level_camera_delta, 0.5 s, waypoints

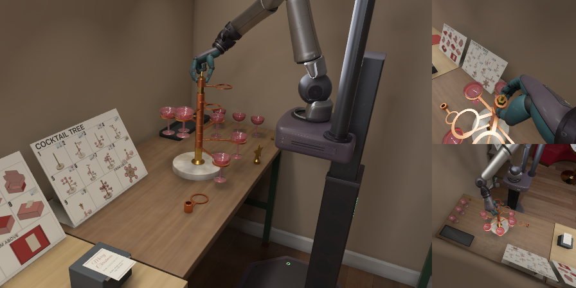R -36 377 1476, -3 91 -41, -100 0 7, 23, tips 16 27 124, 23 65 125, 6 64 125, -10 43 56, -22 41 51. Base. Camera 775, 2 41 91, 100 -6 0

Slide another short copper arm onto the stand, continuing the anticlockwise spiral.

R500501500500500500485t503530489i498483494m500485494r500500500l500500500 B500500500
